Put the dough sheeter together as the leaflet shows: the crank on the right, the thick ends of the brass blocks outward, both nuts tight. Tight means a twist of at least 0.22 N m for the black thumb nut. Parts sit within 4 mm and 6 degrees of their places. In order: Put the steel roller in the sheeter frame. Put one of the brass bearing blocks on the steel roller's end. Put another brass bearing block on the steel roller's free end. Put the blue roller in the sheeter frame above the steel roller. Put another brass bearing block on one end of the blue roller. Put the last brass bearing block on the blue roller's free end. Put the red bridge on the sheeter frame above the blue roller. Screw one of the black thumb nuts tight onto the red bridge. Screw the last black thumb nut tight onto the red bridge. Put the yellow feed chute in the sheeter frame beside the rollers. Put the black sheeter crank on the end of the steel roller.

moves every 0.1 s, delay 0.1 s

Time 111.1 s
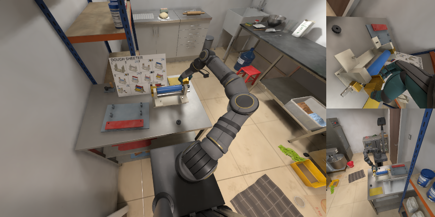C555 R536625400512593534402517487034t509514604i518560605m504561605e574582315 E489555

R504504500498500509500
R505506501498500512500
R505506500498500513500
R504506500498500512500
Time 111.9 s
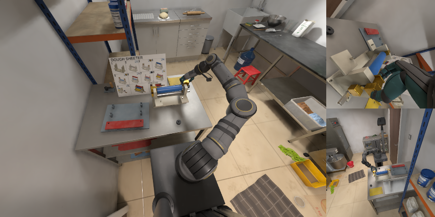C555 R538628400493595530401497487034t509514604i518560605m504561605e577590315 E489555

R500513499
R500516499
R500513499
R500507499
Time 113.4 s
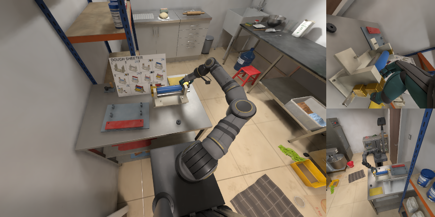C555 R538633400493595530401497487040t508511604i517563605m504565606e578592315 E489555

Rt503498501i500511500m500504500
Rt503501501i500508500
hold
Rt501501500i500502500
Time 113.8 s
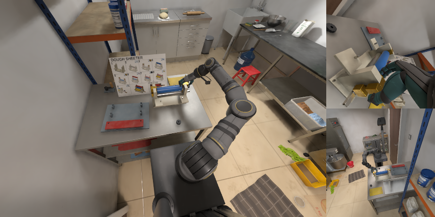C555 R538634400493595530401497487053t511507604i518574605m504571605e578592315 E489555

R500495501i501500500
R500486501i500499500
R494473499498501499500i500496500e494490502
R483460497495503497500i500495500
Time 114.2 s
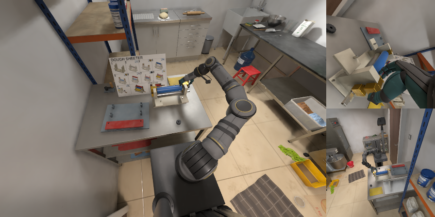C555 R538631400493595530401497487053t512508605i518575605m504571605e578591315 E489555

R469458494491505494500
R457463492489507491500
R452475490487507490500
R456484490488507491500
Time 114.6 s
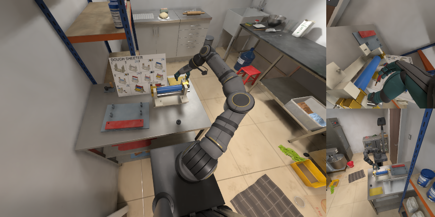C555 R527617398502598521400503493050t512508604i518571605m504571605e571583317 E489555

R457489490489508491500
R452490487488509489500
R445490483488511487500e462485512
R441491480488513486500
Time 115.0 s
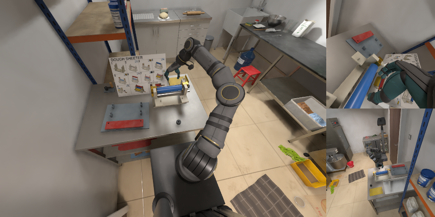C555 R511613393516599505401516502050t512508604i518571605m504571605e560576321 E489555

R443493477490515485500
R445495475492516485500
R448497472494516485500
R450500471497517485500
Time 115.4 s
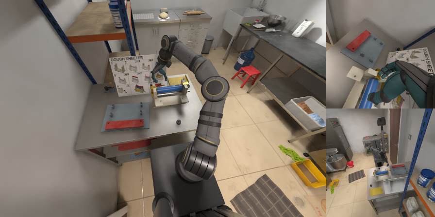C555 R492611384533594489408534516050t512508604i518571605m504571605e546570324 E489555

R453502470499518486500
R455504469502519486500
R459507469504519488500e473489492
R461509469506519489500e475490491
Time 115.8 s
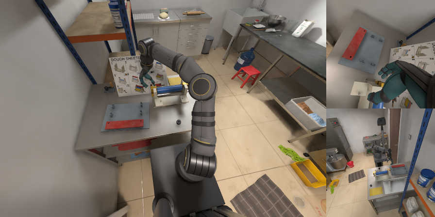C555 R476612373545587480421550535050t512508604i518571605m504571605e533565322 E489555

R464512470508520492500e478490490
R466514470510520493500e478489488
R469516471511520496500
R471518473513519498500
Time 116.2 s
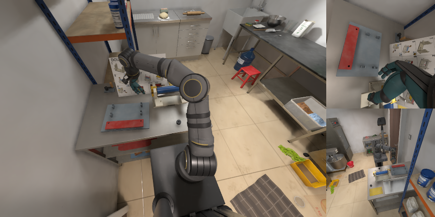C555 R463616363549584477438553557050t512508604i518571605m504571605e525562318 E489555

R472520475513519500500
R473522476514519502500
R475523477513518504500
R477524478514518507500
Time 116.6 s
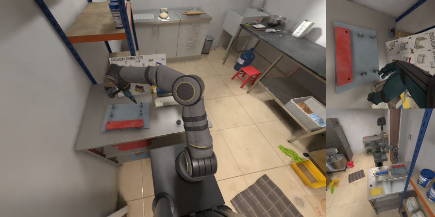C555 R453624354545587479454542578050t512508604i518571605m504571605e518559314 E489555

R478526479513517509500
R478528480513517511500
R479529481512516513500
R479530481511515514500e487501494
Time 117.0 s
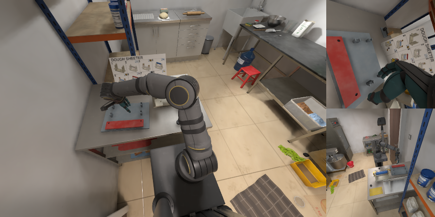C555 R444633346531594486468525591050t512508604i518571605m504571605e513557310 E489555

R480531481510515515500e486504496
R480532481510515516500
R482530482509514516500
R484527485508512514500
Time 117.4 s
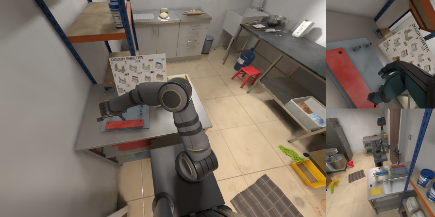C555 R436644340512599494482508598050t512508604i518571605m504571605e508558308 E489555

R489520489506509511500
R494511494
hold
hold
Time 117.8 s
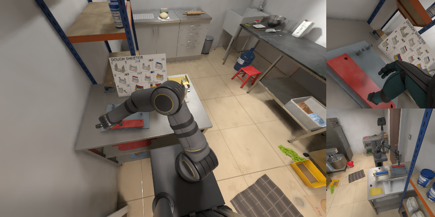C555 R432651336500600500492500600050t512508604i518571605m504571605e502560306 E489555

hold
hold
hold
R502499502
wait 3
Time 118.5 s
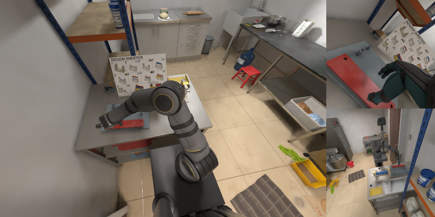C555 R432651337500600500492500600050t512508604i518571605m504571605e502560306 E489555

hold
R501508501t500494500i500505500m500506500
R502517502t500490500i500510500m500510500
R502527503
R502530503
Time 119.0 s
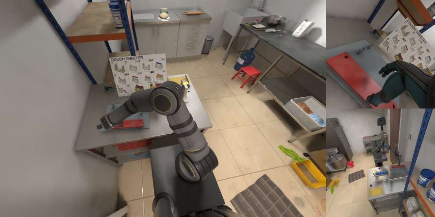C555 R432654337500600500492500600064t512501605i518578605m504578606e502561307 E489555

R501527501
R501522501
R501513500
hold
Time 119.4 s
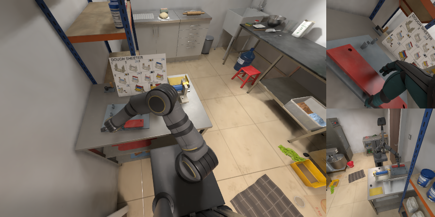C555 R433664338500600500492500600070t512498604i518581605m504580605e498566309 E489555

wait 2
Rt500503500i500497500m500498500
Rt500505500i500494500m500495500
hold
Rt500505500i500494500m500495500
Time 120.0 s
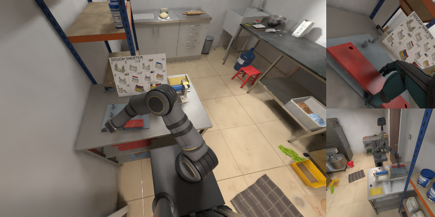C555 R433665337500600500492500600065t512500605i518578605m504578605e497566310 E489555

Rt500505500i500494500m500495500
Rt500505500i500494500m500495500
Rt500501500i500494500m500495500
Rt500499500i499500500m500495500
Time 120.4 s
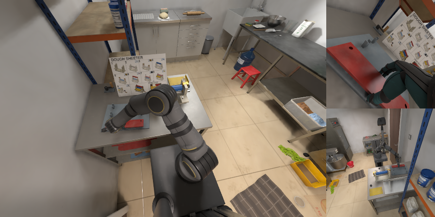C555 R433665337500600500492500600054t512505604i518571605m504572605e497566310 E489555

Rt500507500i500496500m500498499
Rt501522498i500488499m500495499
Rt503535494i500479497m500491498
Rt503537492i499477496m500488498
R501498501t503537491i499475495m500487497
R501494501
R501490501
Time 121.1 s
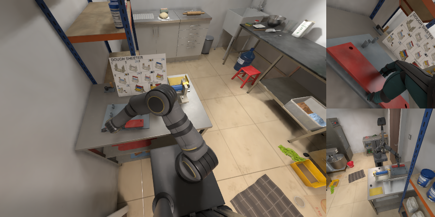C555 R433665337500600500492500600050t512507605i518569605m504570605e497566310 E489555

R500485501
R501485500
R501487500
hold
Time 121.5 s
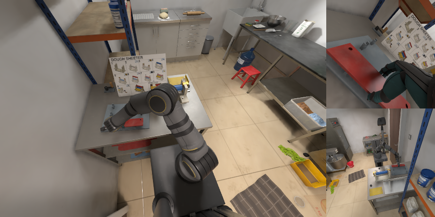C555 R433661337500600500492500600050t513507605i518569605m504570605e499564309 E489555

hold
hold
R502485502e507495500
R505469504
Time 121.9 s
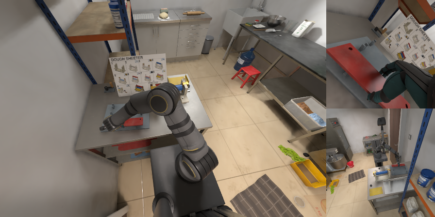C555 R433659337500600500492500600050t513507605i518569605m504570605e499564308 E489555

R512453510
R521447516
R531449525500499500500
R537454530
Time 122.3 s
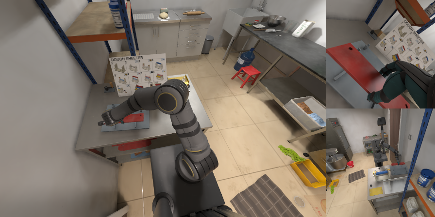C555 R436647340500600500491500600050t513507605i518569605m504570605e507557305 E489555

R539463532500498500500
R538470530
R535477528
R534480528500499500500
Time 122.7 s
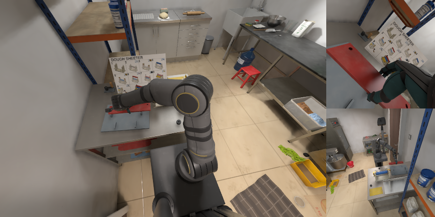C555 R448633350500600500489500599050t513507605i518569605m504570605e518549298 E489555

R537479531
R543476535500498500500
R547474538
R549473539500498500500e518496492
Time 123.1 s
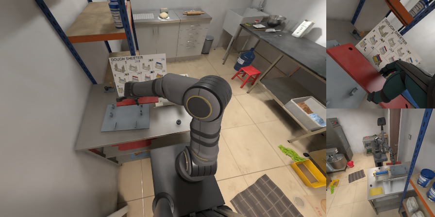C555 R461626361500600500488500599050t513507605i518569605m504570605e525546293 E489555

R548473539e517498497
R548473539500498500500e516499500
R546474538
R544476535500498500500
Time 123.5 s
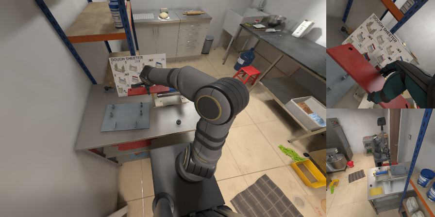C555 R478617375499600500486500599050t513507605i518569605m503570605e530545291 E489555

R538479530
R534483527
R536485529500499500500
R542488534
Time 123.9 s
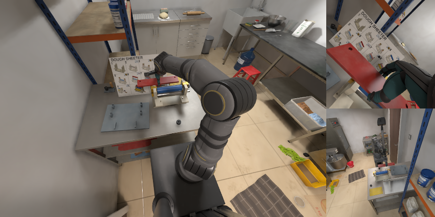C555 R491610386499600500484500599050t513507605i518569605m503570605e535545293 E489555

R544500536500498500500
R541515533
R528528522
R515529512
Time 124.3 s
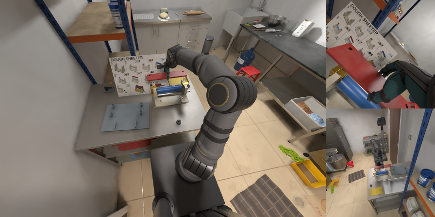C555 R506610398499600499482501598050t513507605i518569605m503570605e541549300 E489555

R504520503
R500509500
hold
hold
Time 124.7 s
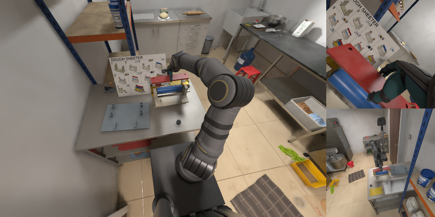C555 R509618400499600499482500598050t513507605i518569605m503570605e543552304 E489555

hold
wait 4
R500503499500500502500
R500507500
R500507500500500502500
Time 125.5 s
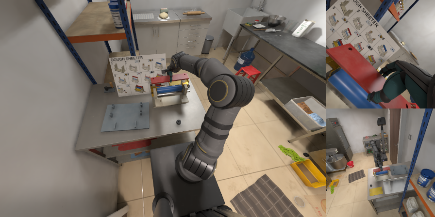C555 R509619400498600500482500598050t513507605i518569605m503570605e543551304 E489555

hold
Rt502536490m500488498
hold
hold
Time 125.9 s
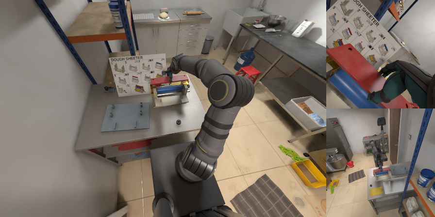C555 R509620400497600500482500598050t512507605i518569605m503570605e543552304 E489555

R501500500
R501501500
R501502500
R500503500
